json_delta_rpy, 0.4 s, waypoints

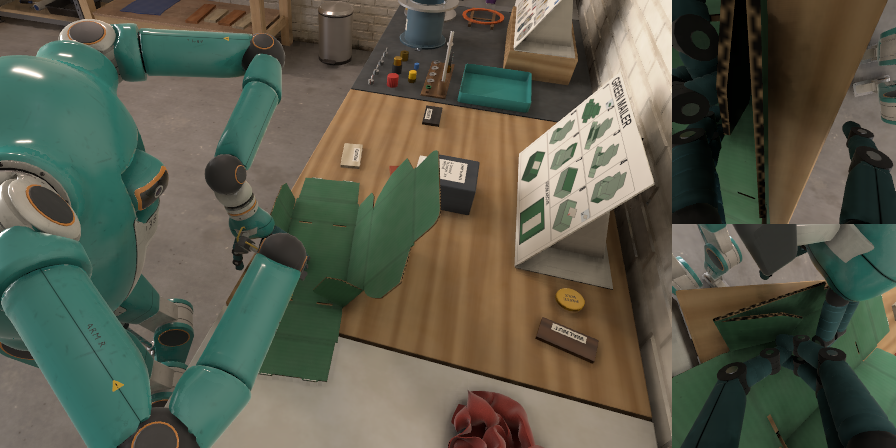R 376 -114 40, 0 59 -81, 58 66 48, 0, tips 0 0 142, 12 -1 145, -12 -1 144. L 356 -50 -5, 26 -9 -96, -91 31 -27, 126, tips 0 75 145, 12 -74 147, -12 -74 147. Base. Camera 363 -716 742, 14 70 -70, 98 -18 1

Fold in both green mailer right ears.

{"right": {"position": {"x": 2.9, "y": -1.8, "z": 0.4}, "rotation": {"roll": -0.2, "pitch": 0.8, "yaw": -1.5}, "thumb": {"thumb_x": 0.0, "thumb_y": 15.4, "thumb_z": -10.0}, "index": {"index_x": 0.0, "index_y": -13.8, "index_z": -7.8}, "middle": {"middle_x": 0.0, "middle_y": -13.4, "middle_z": -7.8}}, "left": {"position": {"x": -1.0, "y": 2.3, "z": -8.0}, "rotation": {"roll": 1.1, "pitch": 2.5, "yaw": 0.2}, "grip": 0.93, "thumb": {"thumb_x": 0.0, "thumb_y": 0.7, "thumb_z": 0.5}, "index": {"index_x": 0.0, "index_y": 9.2, "index_z": 3.3}, "middle": {"middle_x": 0.0, "middle_y": 9.4, "middle_z": 3.7}}}
